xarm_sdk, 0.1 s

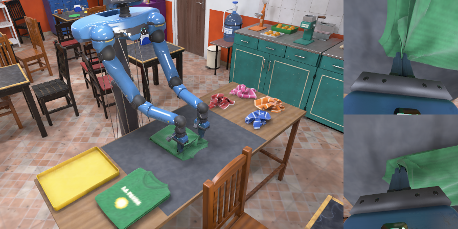R 606 -111 858, 0 0 -100, -100 0 0, 3. L 611 95 858, -1 0 -100, -100 0 1, 5. Base. Camera 1477 -1022 1981, -60 58 -56, 71 70 -3
right.set_servo_cartesian([605.6, -111.1, 858.0, 179.8, 0.0, -90.1])
right.set_gripper_position(23)
left.set_servo_cartesian([610.6, 94.8, 858.1, 179.6, 0.1, -89.9])
left.set_gripper_position(48)
base.move(0.0, 0.0, 0.0)

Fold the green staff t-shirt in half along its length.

right.set_servo_cartesian([612.5, -110.4, 845.6, 178.4, 0.0, -90.1])
right.set_gripper_position(0)
left.set_servo_cartesian([616.0, 95.6, 845.7, 178.5, -0.2, -89.9])
left.set_gripper_position(62)
base.move(0.1, 0.0, 0.0)
